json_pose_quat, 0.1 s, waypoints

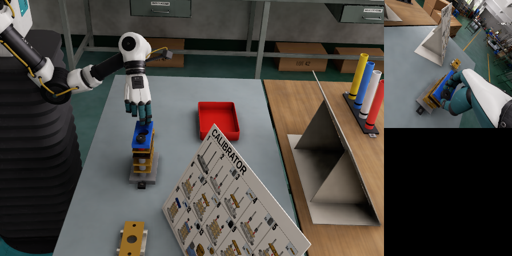R 455 -300 966, 0 0 -100, 11 -99 0, 20, tips 16 28 124, 24 63 125, 6 63 125, -10 40 62, -21 40 55. Base. Camera 498 -1347 1683, 8 81 -58, 100 -8 3
{"arm": {"position": [0.455, -0.300, 0.966], "rotation": [0.001, -0.998, -0.056, 0.000], "gripper": 0.020, "thumb": [0.016, 0.028, 0.124], "index": [0.024, 0.063, 0.125], "middle": [0.006, 0.063, 0.125], "ring": [-0.010, 0.040, 0.062], "little": [-0.021, 0.040, 0.055]}, "base": [0.000, 0.000, 0.000]}

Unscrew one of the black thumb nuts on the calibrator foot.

{"arm": {"position": [0.454, -0.299, 0.967], "rotation": [0.001, -0.985, -0.171, 0.001], "gripper": 0.006, "thumb": [0.017, 0.048, 0.118], "index": [0.022, 0.053, 0.122], "middle": [0.006, 0.052, 0.121], "ring": [-0.010, 0.040, 0.059], "little": [-0.021, 0.041, 0.053]}, "base": [0.000, 0.000, 0.001]}
